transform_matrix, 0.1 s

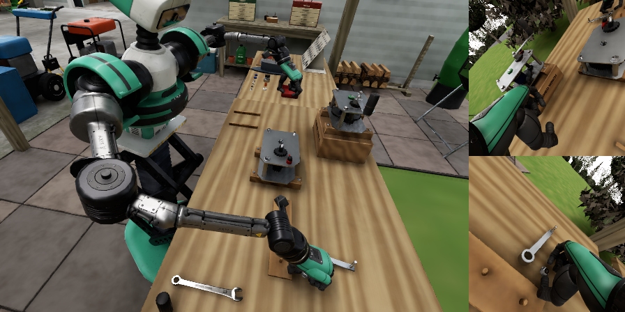R 649 -295 852, 0 0 -100, 96 29 0, 14, tips 17 26 106, 17 67 108, 6 43 74, -10 40 66, -21 39 60. L 445 375 1023, 0 0 -100, -94 34 0, 21, tips 17 -22 107, 17 -72 108, 6 -44 74, -10 -40 66, -22 -39 59. Base. Camera 547 -632 1447, -24 74 -62, 94 35 5
right matrix: -0.294 0.956 -0.004 0.649 0.956 0.294 -0.002 -0.295 0.000 -0.004 -1.000 0.852; gripper: 0.014; thumb: 0.017 0.026 0.106; index: 0.017 0.067 0.108; middle: 0.006 0.043 0.074; ring: -0.010 0.040 0.066; little: -0.021 0.039 0.060
left matrix: -0.344 -0.939 0.003 0.445 -0.939 0.344 0.000 0.375 -0.001 -0.003 -1.000 1.023; gripper: 0.021; thumb: 0.017 -0.022 0.107; index: 0.017 -0.072 0.108; middle: 0.006 -0.044 0.074; ring: -0.010 -0.040 0.066; little: -0.022 -0.039 0.059
base: 0.000 0.000 0.000

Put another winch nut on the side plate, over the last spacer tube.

right matrix: -0.294 0.956 -0.003 0.649 0.956 0.294 -0.002 -0.295 -0.001 -0.004 -1.000 0.849; thumb: 0.017 0.027 0.106; little: -0.022 0.039 0.059
left index: 0.016 -0.072 0.108; little: -0.021 -0.039 0.059
